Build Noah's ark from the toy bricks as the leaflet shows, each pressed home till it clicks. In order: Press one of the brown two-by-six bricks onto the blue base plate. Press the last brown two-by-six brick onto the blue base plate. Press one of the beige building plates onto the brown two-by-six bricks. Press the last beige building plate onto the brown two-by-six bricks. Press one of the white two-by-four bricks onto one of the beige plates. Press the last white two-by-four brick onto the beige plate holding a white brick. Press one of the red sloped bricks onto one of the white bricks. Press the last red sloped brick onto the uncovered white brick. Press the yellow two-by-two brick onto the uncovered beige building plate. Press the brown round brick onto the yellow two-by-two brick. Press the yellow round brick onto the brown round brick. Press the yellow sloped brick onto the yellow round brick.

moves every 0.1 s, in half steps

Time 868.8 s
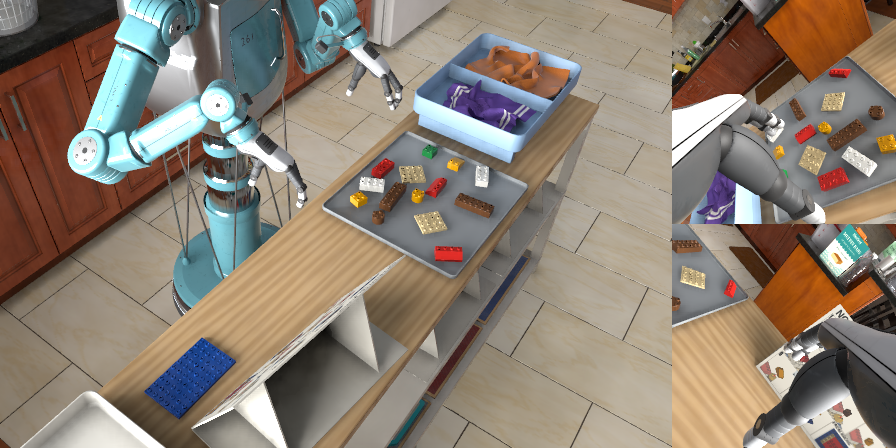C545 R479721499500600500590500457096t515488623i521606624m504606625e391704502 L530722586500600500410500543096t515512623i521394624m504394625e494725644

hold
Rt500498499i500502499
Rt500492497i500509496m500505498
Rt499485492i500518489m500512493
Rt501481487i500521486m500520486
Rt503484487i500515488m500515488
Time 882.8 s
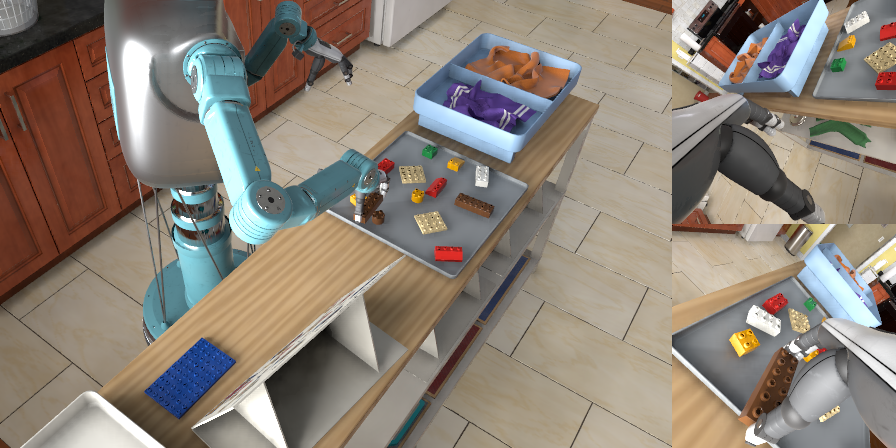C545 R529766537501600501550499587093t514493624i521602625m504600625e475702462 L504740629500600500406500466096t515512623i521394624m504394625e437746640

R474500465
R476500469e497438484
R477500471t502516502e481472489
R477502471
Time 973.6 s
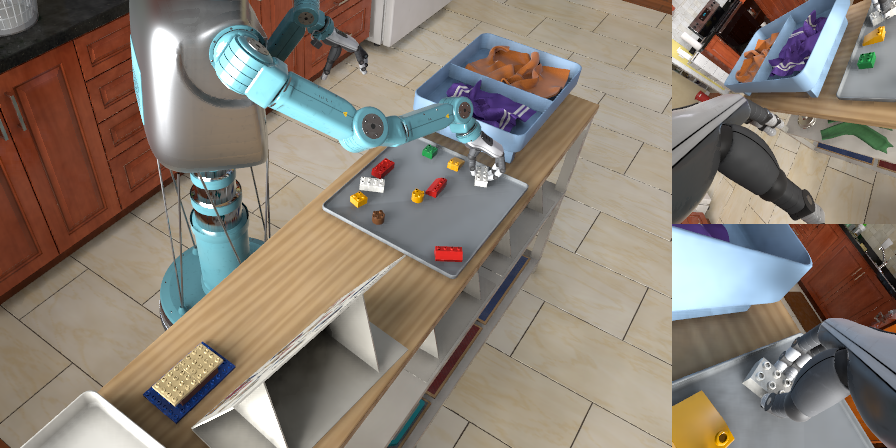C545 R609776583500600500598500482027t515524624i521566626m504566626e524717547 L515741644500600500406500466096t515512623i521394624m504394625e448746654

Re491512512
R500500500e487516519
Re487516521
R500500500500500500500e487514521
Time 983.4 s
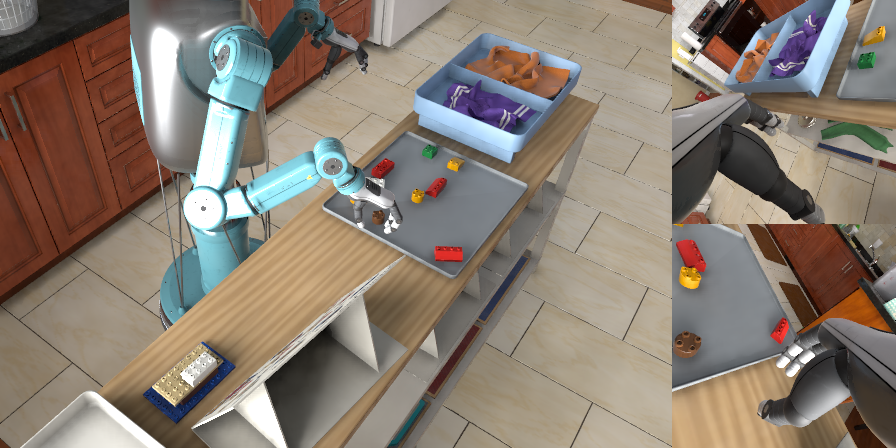C545 R533757515500600500600500493045t515517624i521577625m504576626e445738503 L515741644500600500406500466096t515512623i521394624m504394625e448746654

R556502625e596536539
R554506626e595534551
R545508610500498500500
R536506590
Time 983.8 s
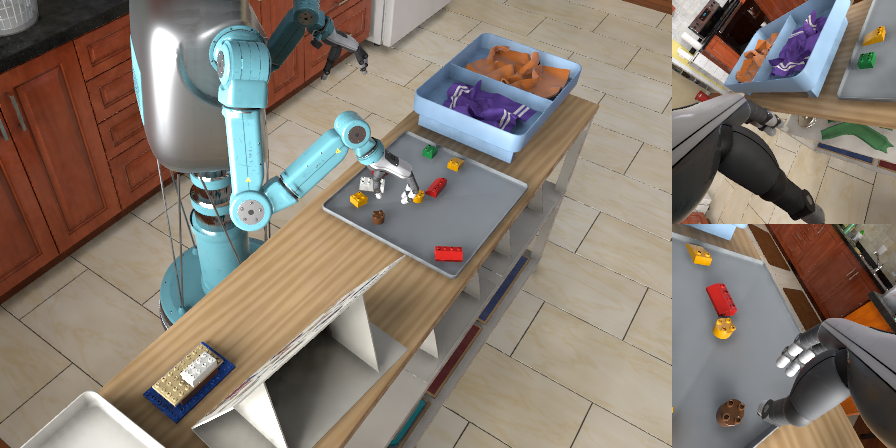C545 R544758540500600500600500493045t515517624i521577625m504576626e464745512 L515741644500600500406500466096t515512623i521394624m504394625e448746654

R525502567
R518500547
R509500526
hold
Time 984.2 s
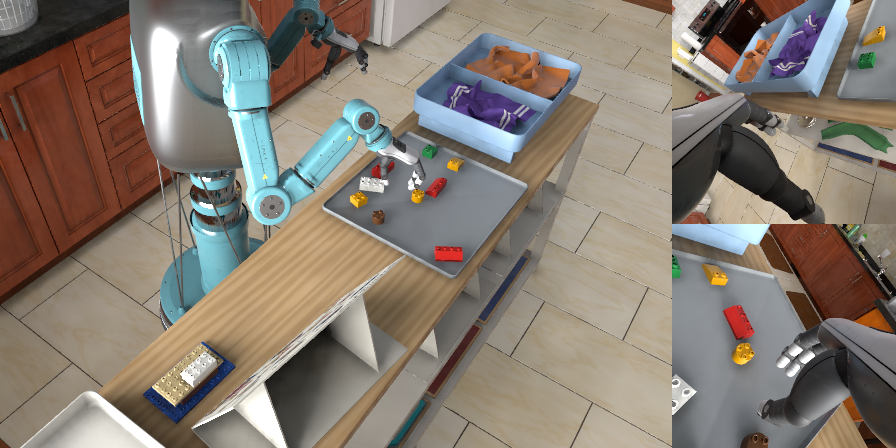C545 R549758551500600500600500493045t515517624i521577625m504576626e472747519 L515741644500600500406500466096t515512623i521394624m504394625e448746654

hold
hold
hold
B500500499
B501501493
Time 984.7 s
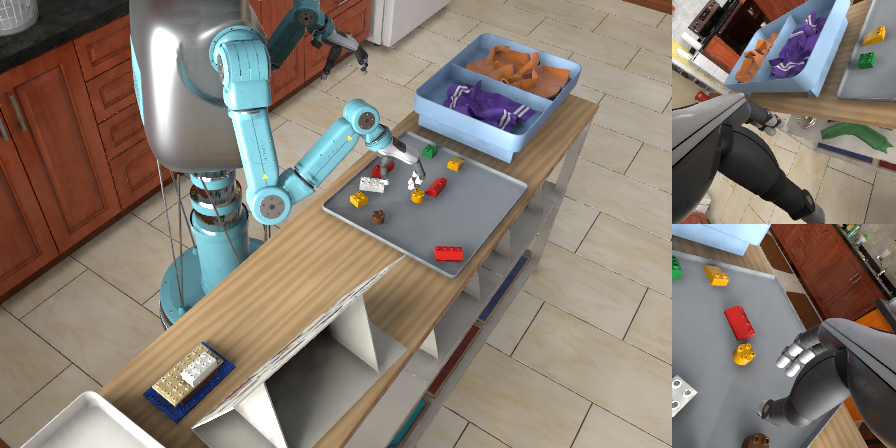C545 R549758551500600500600500493045t515517624i521577625m504576626e471747519 L515741644500600500406500466096t515512623i521394624m504394625e448746654

B502503480
B504505465
B506507452
B508509442
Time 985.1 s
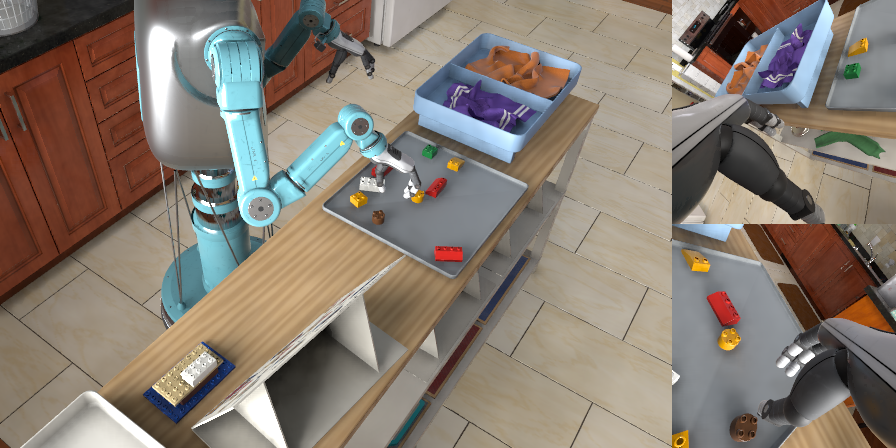C545 R546758544500600500599500486045t515517624i521577625m504576626e465747517 L519740639500600500404500473096t515512623i521394624m504394625e454746654

B510510434
B510510429
B510510427
B510510428
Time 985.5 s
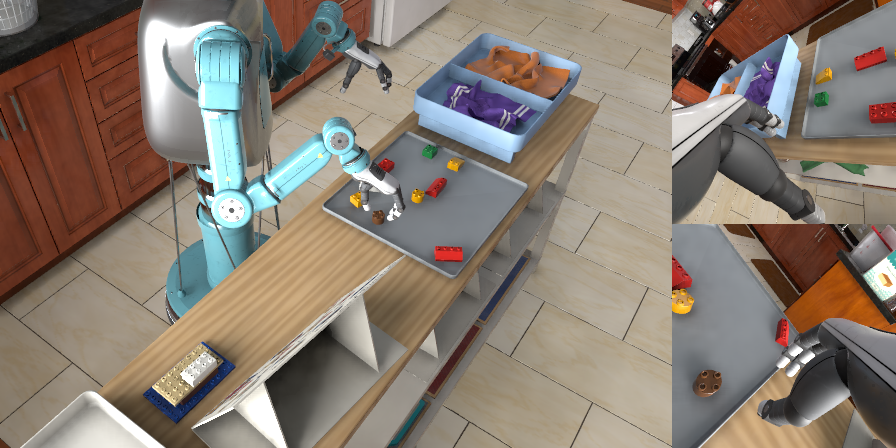C545 R534758523500600500593500463045t515517624i521577625m504576626e450747516 L530741622500600500400500496096t515512623i521394624m504394625e469746652

B509510432
B508509439
B507508449
B506506460
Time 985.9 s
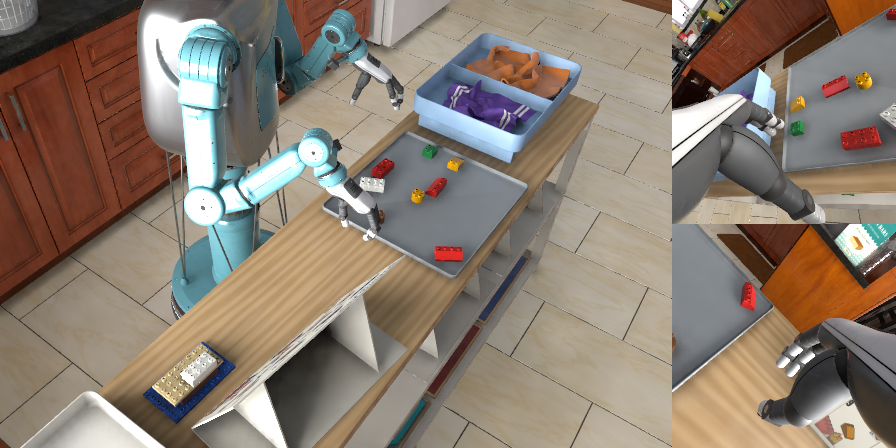C545 R521758509500600500585500447045t515517624i521577625m504576626e438747517 L535740607500600500401500515096t515512623i521394624m504394625e481746648

B504504473
B501502488
hold
hold
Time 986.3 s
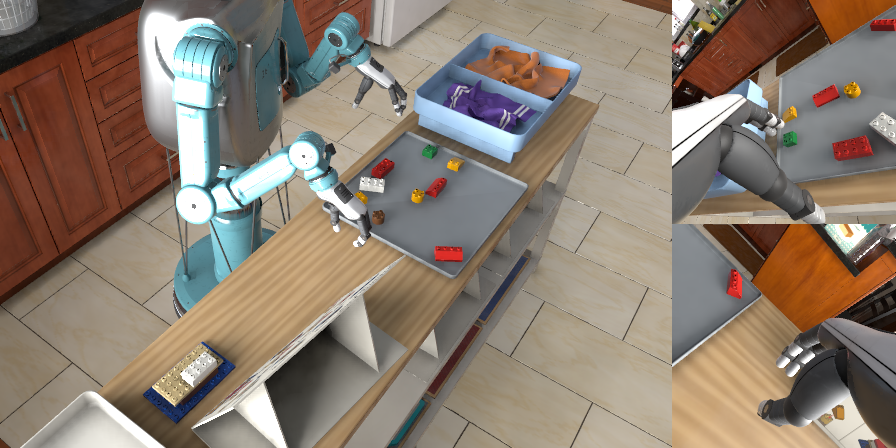C545 R517758506500600500582500443045t515517624i521577625m504576626e434747518 L536740603500600500402500520096t515512623i521394624m504394625e484746646

hold
hold
hold
R503504518500498500500t500499500i500502500m500502500
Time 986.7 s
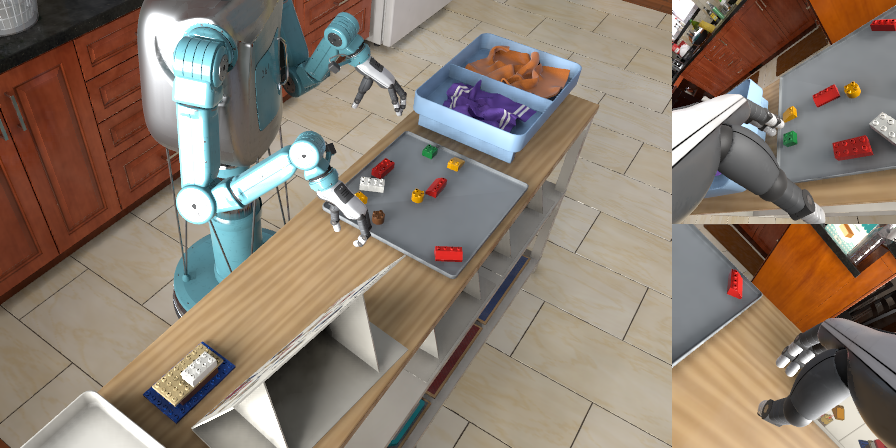C545 R517758506500600500582500443045t515517624i521577625m504576626e434747518 L536740603500600500402500520096t515512623i521394624m504394625e484746646

R510510538500494500500t500493500i500507500m500507500
R517514563500488500500t500488500i500512500m500513500
R522518581500484500500t500486500i500514500m500514500
R525522601500480500500
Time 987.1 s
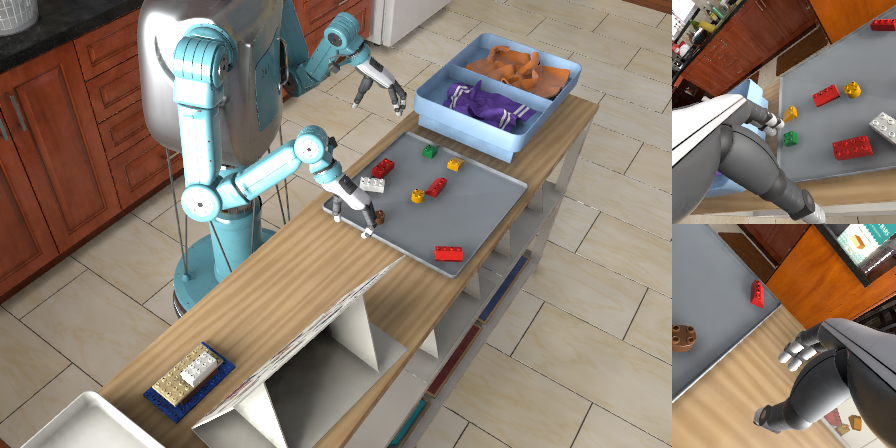C545 R520761518500600500586500449067t515506624i521588625m504588626e436748523 L536741603500600500402500520096t515512623i521394624m504394625e484746646

R530526615500476500500
R534526622502472500500
R536524624502470500500e535502516
R536520624502472498500e546498502
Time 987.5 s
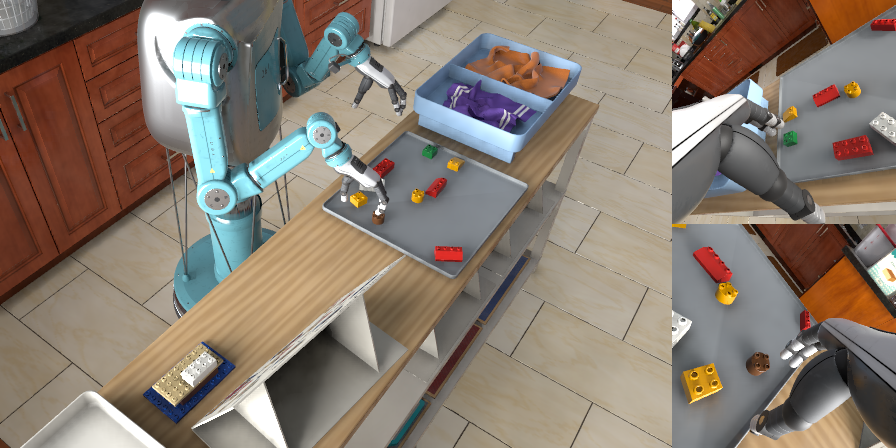C545 R527766543500600500594500466076t515501624i521593625m504593626e442750530 L536740603500600500402500520096t515512623i521394624m504394625e484746647

R532516621500474498500e554494499
R527512609502478500500e556492501
R522508591502482500500e556488497
R515506567502488500500e548490494
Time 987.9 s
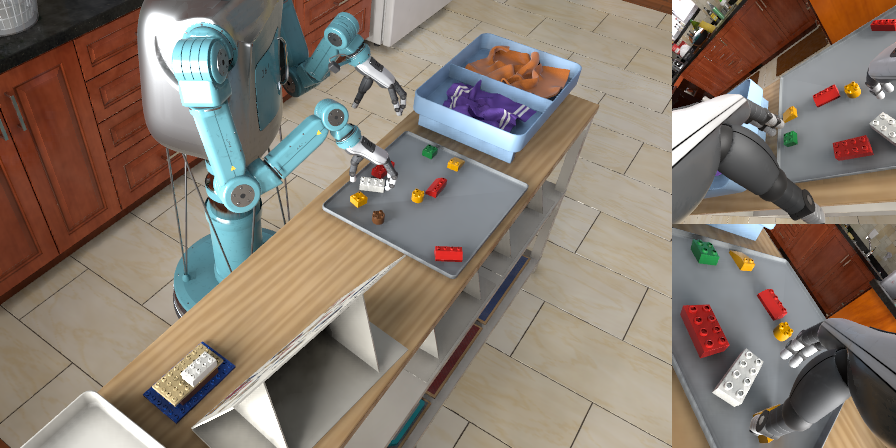C545 R533769565500600499598500482076t515501624i521593625m504593626e454748530 L536740603500600500402500520096t515512623i521394624m504394625e484746647

R510502546502492500500e536490492
R507500522e520492495
R502500508e508496498
hold
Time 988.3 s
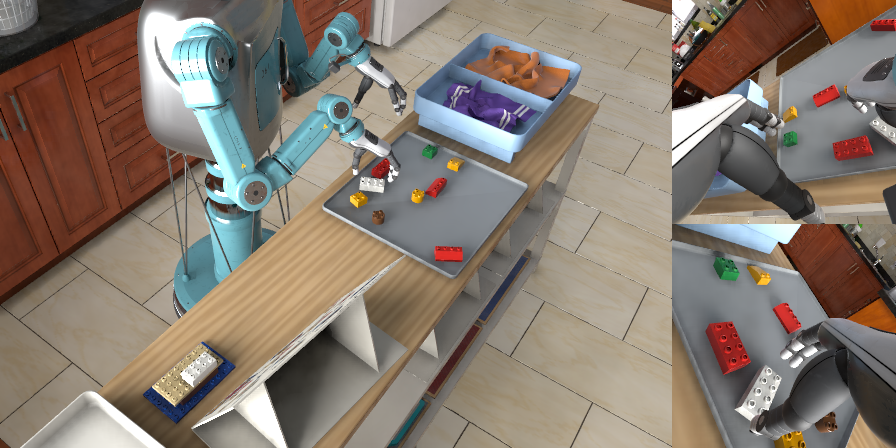C545 R534769572500600500599500485076t515501624i521593625m504593626e459747529 L536740603500600500402500520096t515512623i521394624m504394625e484746647

hold
hold
R502512498
R502522496
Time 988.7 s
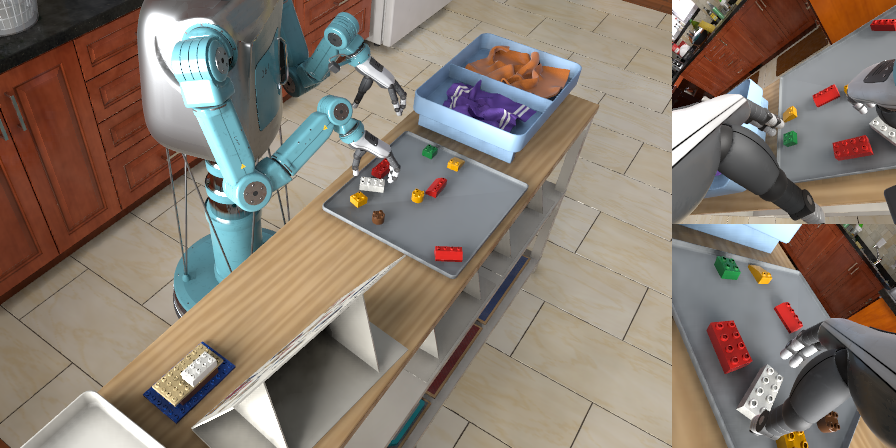C545 R534771571500600500599500485076t515501624i521593625m504593626e459747529 L536741603500600500402500520096t515512623i521394624m504394625e484746647

R500528496
R500528498
R500524500
R500516500
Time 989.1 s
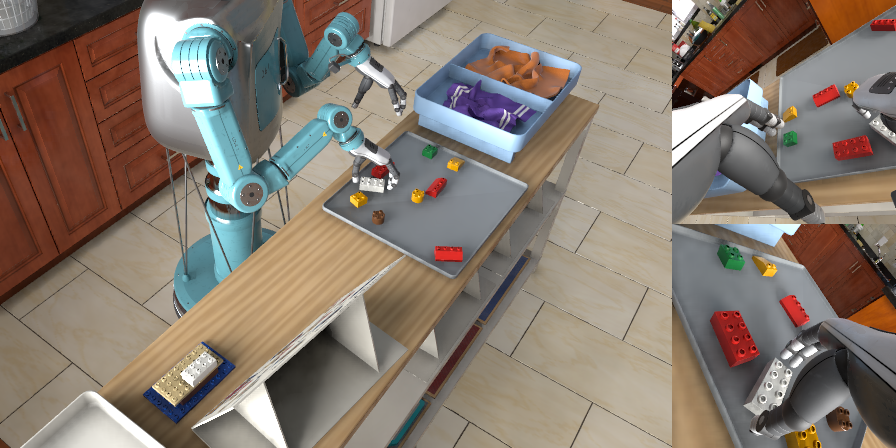C545 R534776571500600500599500485076t515501624i521593625m504593626e456747529 L536741603500600500402500520096t515512623i521394624m504394625e484746647

hold
hold
hold
Rt500505500i500494500m501495500
hold
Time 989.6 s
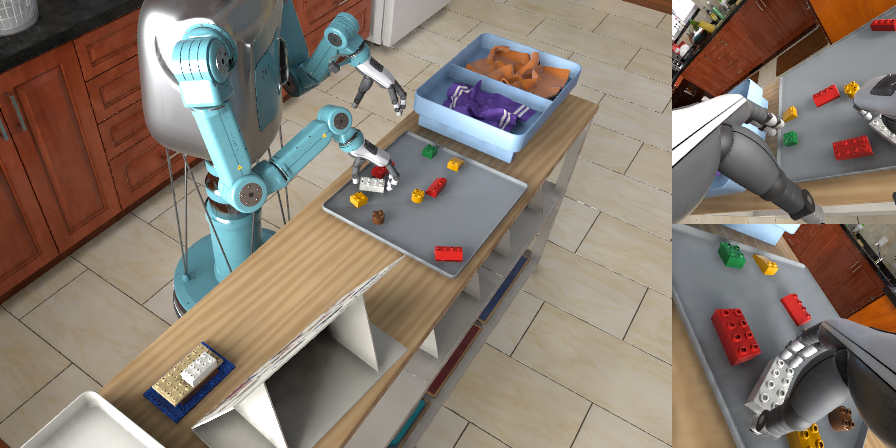C545 R534776571500600500599500485071t515503624i521590625m504590626e456747529 L536741603500600500402500520096t515512623i521394624m504394625e484746646

Rt500505500i500494500m500495500
Rt500505500i500495500m500495500
Rt500505500i500494500m500495500
Rt500505500i500495500m500495500
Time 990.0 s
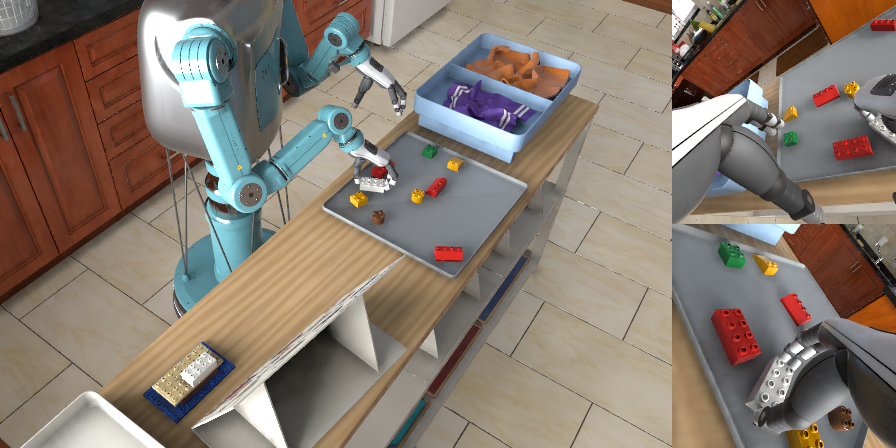C545 R534776571500600500599500485061t515508624i521584625m504584626e456747529 L536741603500600500402500520096t515512623i521394624m504394625e484746646

Rt500499500i499500500m500495499
Rt500504500i500498500m500499499
Rt500510500i500495500m500498499
Rt501516499i500491499m500498499
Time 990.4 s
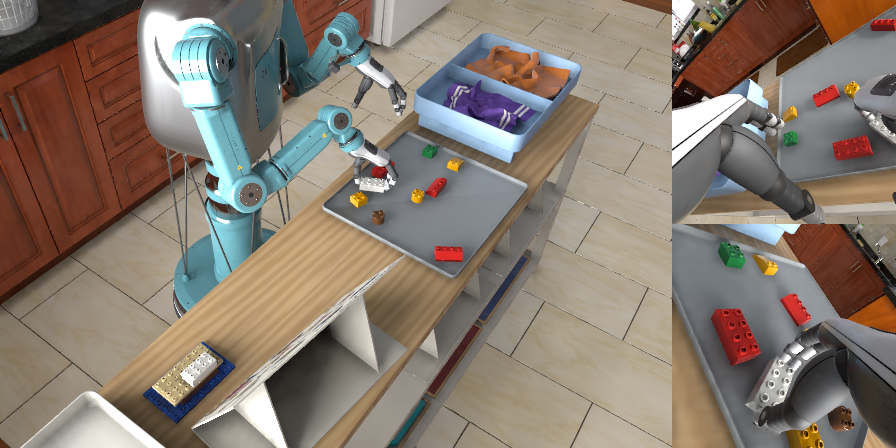C545 R534776571500600500599500485060t515509624i521583625m504584625e456747529 L536741603500600500402500520096t515512623i521394624m504394625e484746646

Rm500496499
Ri499490499m500495499
hold
Rm500495500
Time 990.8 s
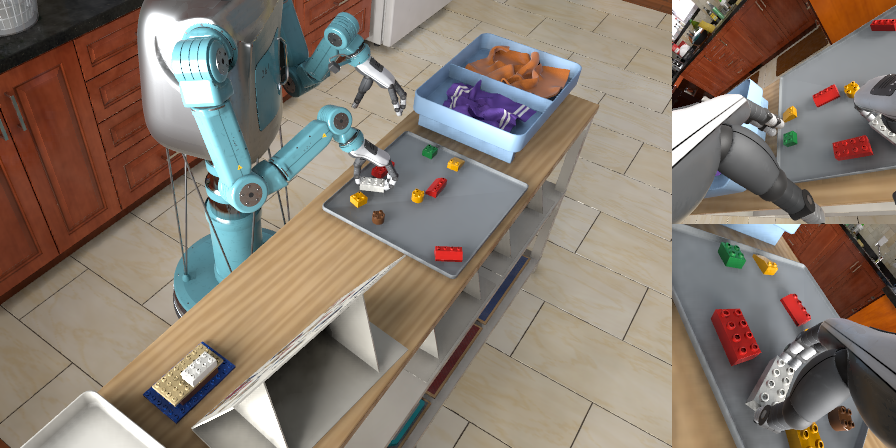C545 R534776571500600500599500485059t515509624i521583625m504584625e456747529 L536741603500600500402500520096t515512623i521394624m504394625e484746647

hold
hold
R500490500
R500478498
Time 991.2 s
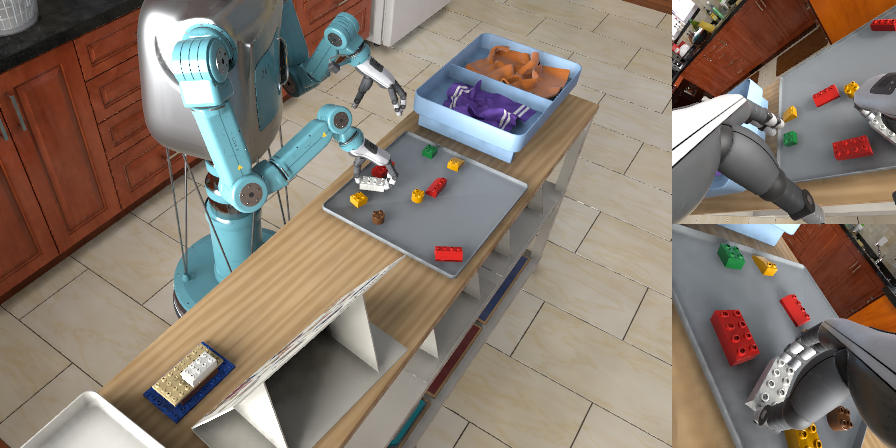C545 R534775571500600500599500485059t515509624i521583625m504583625e456747529 L536741603500600500402500520096t515512623i521394624m504394625e484746647

R498458492500504500500
R491446476500512500500
R475452439500528500500
R459468404500544500500
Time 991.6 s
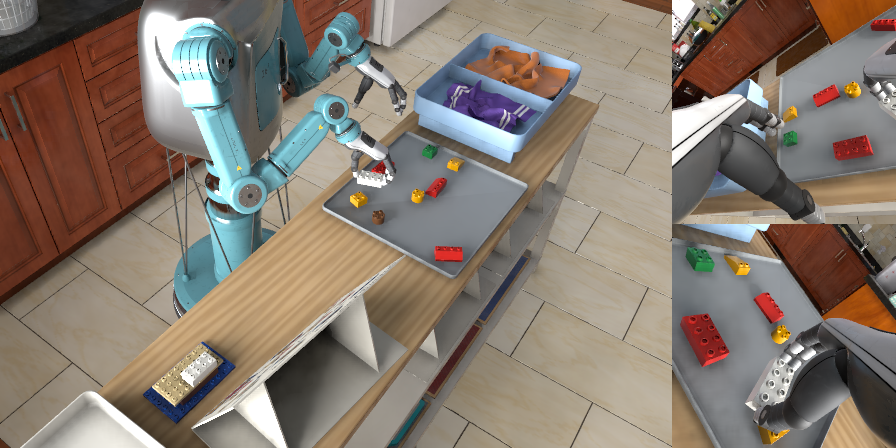C545 R531765562501600501596500472059t515509624i521583625m504583625e456747528 L536741603500600500402500520096t515512623i521394624m504394625e484746647

R450482382498556502500e452500464
R448490376498564502500e452500468
R450492370498570500500e453500474
R448492368500574500500e457500480
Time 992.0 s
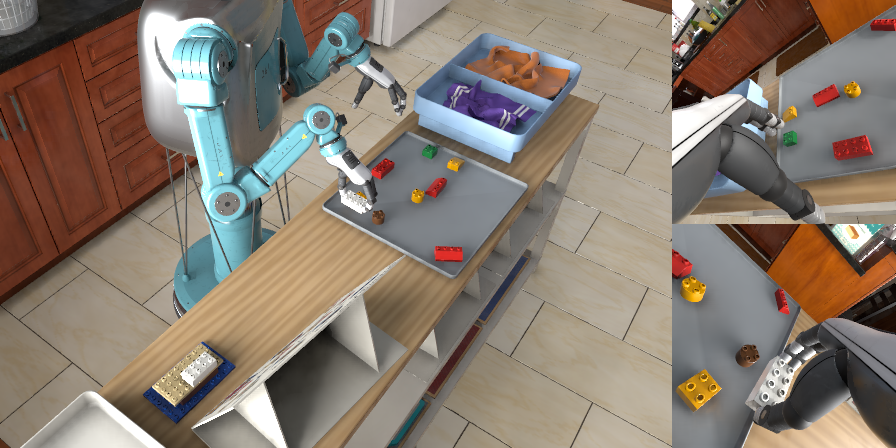C545 R521763536501600501573500432059t515509624i521583625m504583625e446747521 L536741603500600500402500520096t515512623i521394624m504394625e484746647

R446490368498574502500
R446490370498576502500e473506511
R446490374498576500500e481518561
R442492379498576500500e496524590
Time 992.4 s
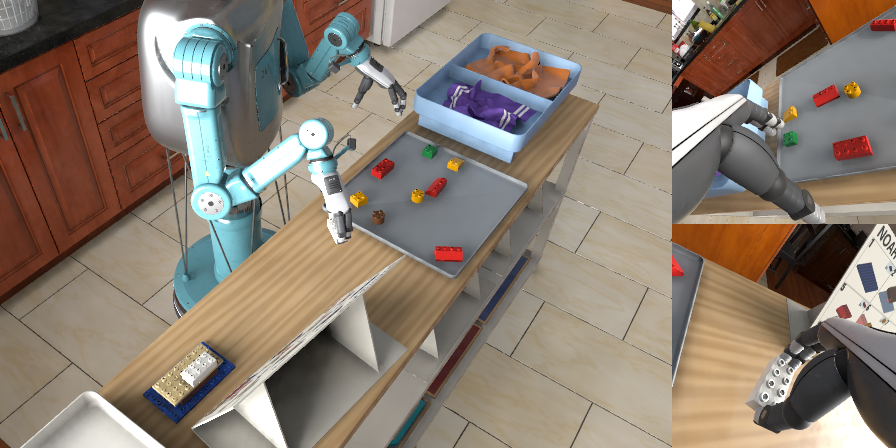C545 R509760510501600501528501404059t515509624i521583625m504583625e440749525 L536740603500600500402500520096t515512623i521394624m504394625e484746646

R434494379498576502500e516516583
R428496379498576502500t499514499i500491500e531508557
R422498382498574502500e538502532
R416498386498570502500e540498508
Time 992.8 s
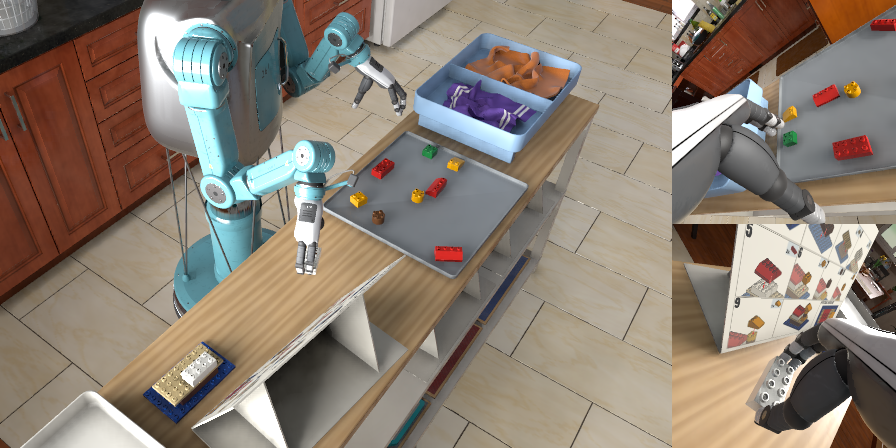C545 R494759485501600501475501403059t514509624i521583625m504584625e445751537 L536741603500600500402500520096t515512623i521394624m504394625e484746647

R411496390498566502500e533494488
R407496394498560502500e525492471
R405496396498544502500
R403498401498526502500
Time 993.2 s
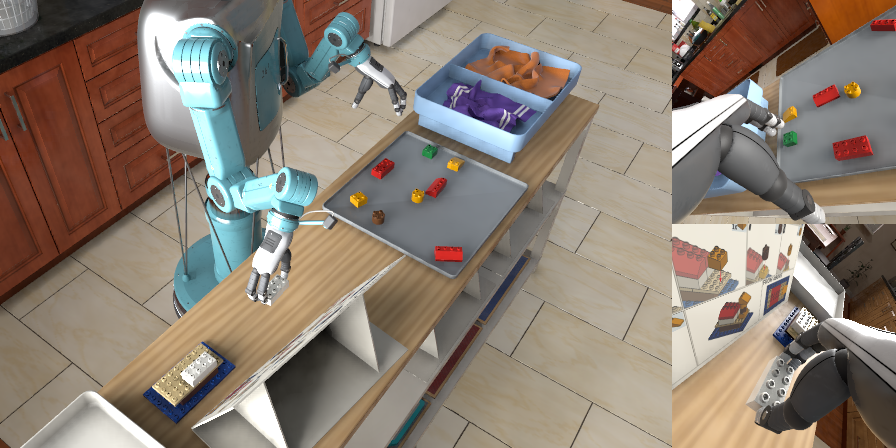C545 R475758463501600501442501419059t514509624i521583625m504584625e450749532 L536741603500600500402500520096t515512623i521394624m504394625e484746646

R401498401498512502500t502514499
R397502403
R391504407
R392504411e442488455
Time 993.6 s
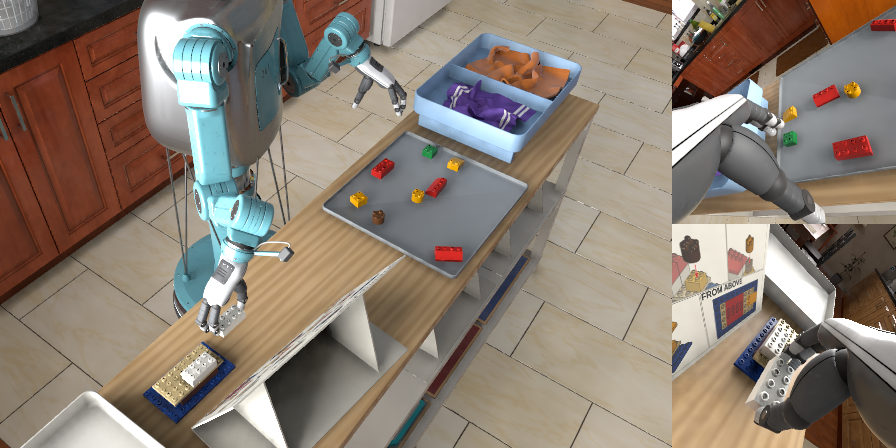C545 R456759446500600501439501421059t515509624i521583625m504584625e442747521 L536741603500600500402500520096t515512623i521394624m504394625e484746647

R402502423
R419502438
R442502453
R460504466
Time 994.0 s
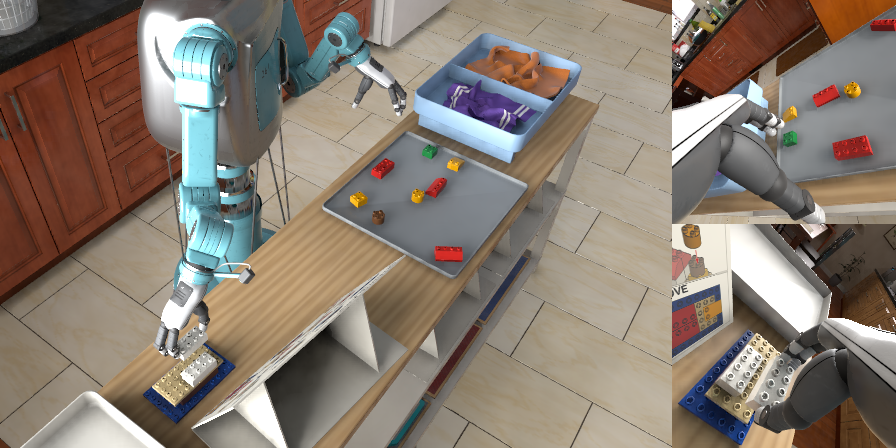C545 R438759432500600501439501421059t515509624i521583625m504584625e434745513 L536741603500600500402500520096t515512623i521394624m504394625e484746646

R479502483
R492500494
R500500500498500500500
hold
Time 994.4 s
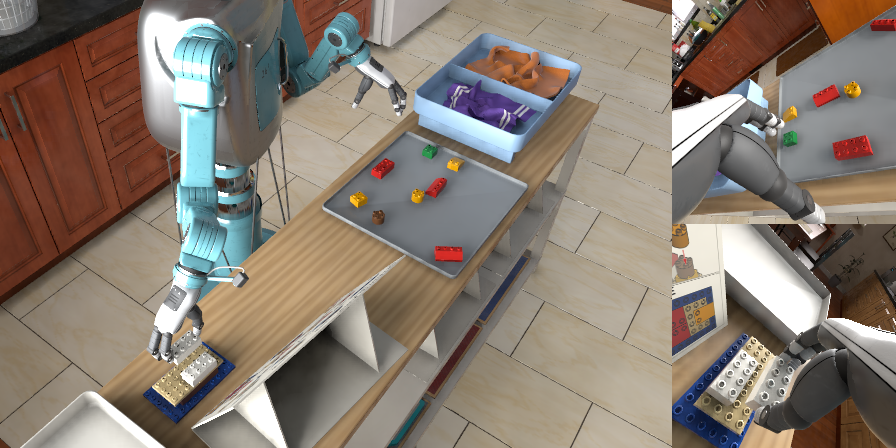C545 R437760430500600500439500421059t515509624i521583625m504584625e433744512 L536741603500600500402500520096t515512623i521394624m504394625e484746646

hold
R500508500
R500518498
R500526498498500500500
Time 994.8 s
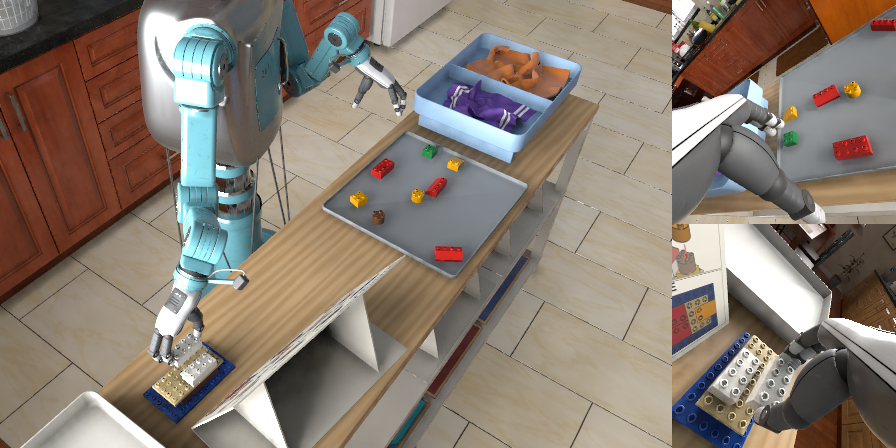C545 R437762430500600500439500421059t515509624i521583625m504584625e433744513 L536741603500600500402500520096t515512623i521394624m504394625e484746646

R500530500498500498500
R500528502
R502520500
R504514496
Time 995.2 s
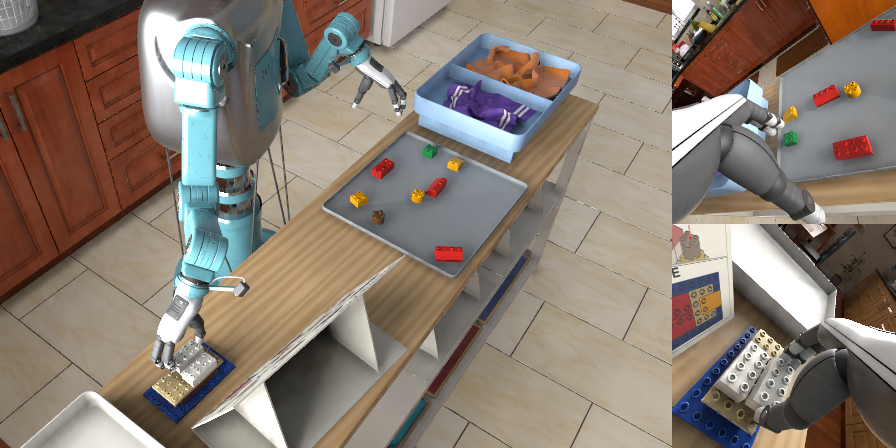C545 R437767430501600499439500421059t515509624i521583625m504584625e433746516 L536741603500600500402500520096t515512623i521394624m504394625e484746646

R506510494
R504506496
R504506498
R502506500
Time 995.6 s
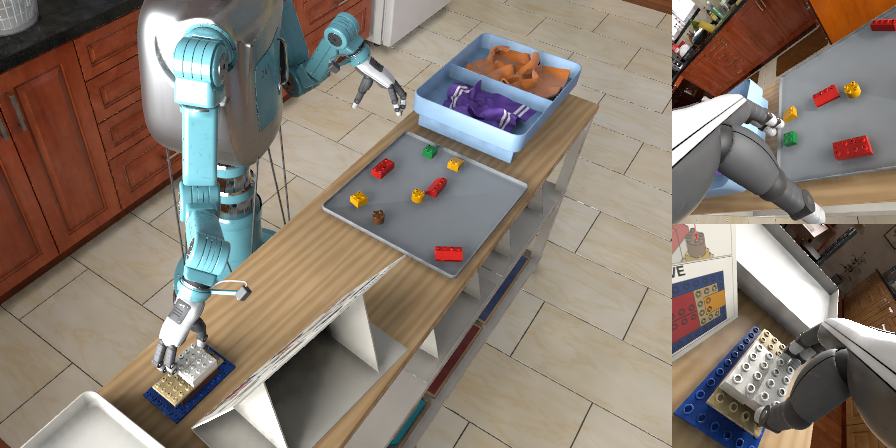C545 R437768429501600499439500421059t515509624i521583625m504584625e433745516 L536740603500600500402500520096t515512623i521394624m504394625e484746646

R502506500
R500506500
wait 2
R500508500t501522497i500485498m500492499
R500512500t502530495i500480497m500489499
R500518502t502531495i500479497
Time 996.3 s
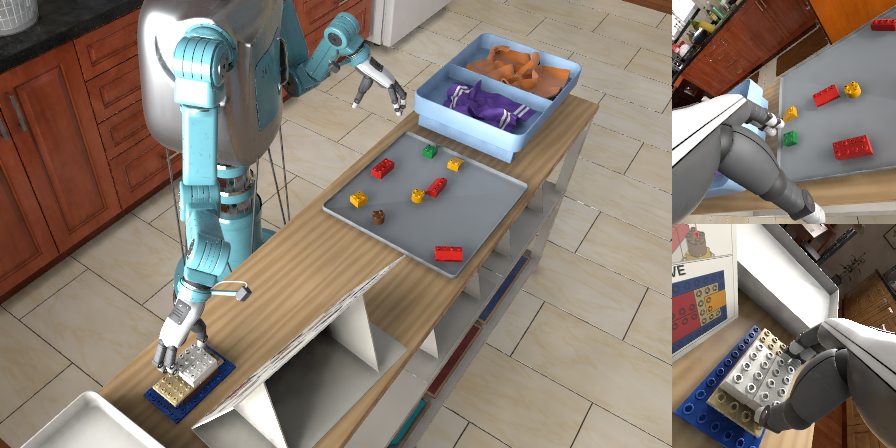C545 R438769429501600498439499421058t515510624i521582625m504583625e433746516 L536741603500600500402500520096t515512623i521394624m504394625e484746646

R500526504t503533494i499479497m501489498
R500532504
R500536504
R500538506
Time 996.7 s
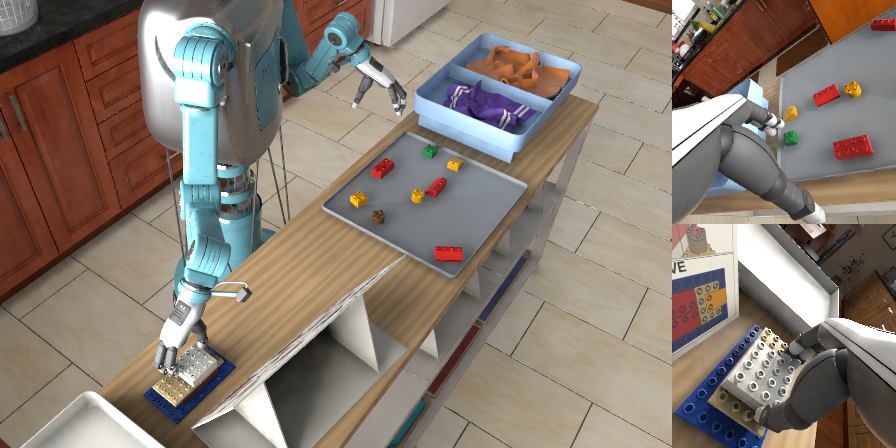C545 R438770429501600497439498421057t515510624i521582625m504583625e433746517 L536741604500600500402500520096t515512623i521394624m504394625e484746646

R500540506
R502542506
hold
hold
R500526504t501516498i500489499m500494499
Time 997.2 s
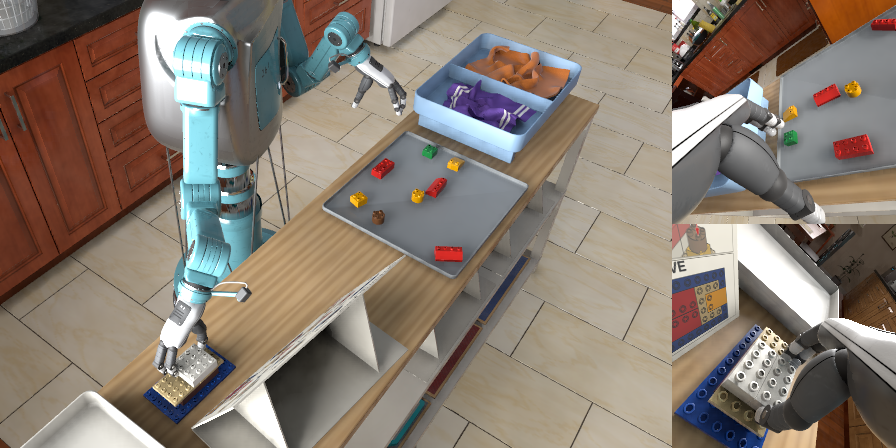C545 R438770429501600497439498421057t515510624i520582625m504583625e433746517 L536741604500600500402500520096t515512623i521394624m504394625e484746647

R502514500t501500500i500499500m500499500
R502508500t500499500i500501500m500501500
R502504502t500499500i500502500m500502500
R502502502t500499500i500502500m500503500
